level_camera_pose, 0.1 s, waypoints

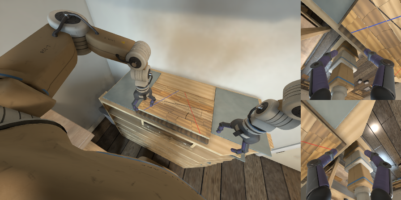R 350 478 147, -1 100 1, 32 1 -95, 72, tips 0 -45 146, 0 44 147. L -37 475 335, 0 100 0, 94 0 33, 69, tips 0 43 146, 0 -42 146. Base. Camera 607, 0 78 63, 100 0 0
R587619287499600501532501405072t500500500i500500500 L491619334500600500594500533069t500500500i500500500 B500500500

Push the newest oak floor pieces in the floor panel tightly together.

done
